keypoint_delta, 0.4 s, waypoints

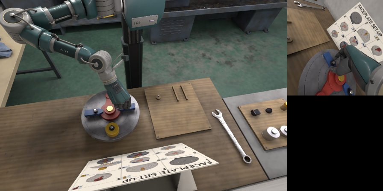R -76 626 392, -2 100 0, 65 1 -76, 14, tips 15 27 125, 16 66 125, 6 45 64, -10 42 57, -22 41 52. Base. Camera 734, 2 82 58, 100 -2 0

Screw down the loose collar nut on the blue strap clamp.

R499499499497501483509500517t500500500i500500500m500499506r500499506l500499505
